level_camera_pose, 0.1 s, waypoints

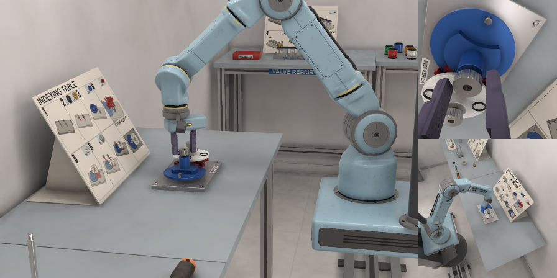R -93 498 1625, 0 100 -1, -92 0 -39, 38. Base. Camera 1387, -1 28 96, 100 2 0
R477624656500600499408500461038 B500500500

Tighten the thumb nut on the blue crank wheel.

R479624654500600499456499410038
